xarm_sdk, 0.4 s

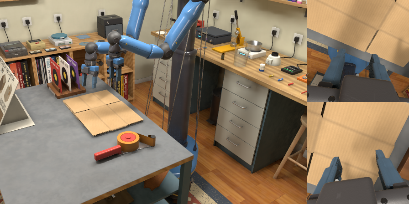R 563 -199 106, 24 10 -97, 29 -96 -3, 62. L 530 2 212, 1 0 -100, 0 -100 0, 44. Base. Camera 1604 1208 931, -67 -57 -48, -66 75 3
right.set_servo_cartesian([563.5, -199.2, 105.9, -178.4, -15.1, 16.3])
right.set_gripper_position(561)
left.set_servo_cartesian([529.6, 2.3, 211.6, 179.9, -0.4, 0.1])
left.set_gripper_position(399)
base.move(0.0, 0.0, 0.0)

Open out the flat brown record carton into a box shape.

right.set_servo_cartesian([566.9, -199.1, 103.8, -178.3, -14.8, 16.3])
left.set_servo_cartesian([533.5, 2.6, 209.6, 180.0, -0.1, 0.1])
base.move(0.2, 0.1, 0.0)
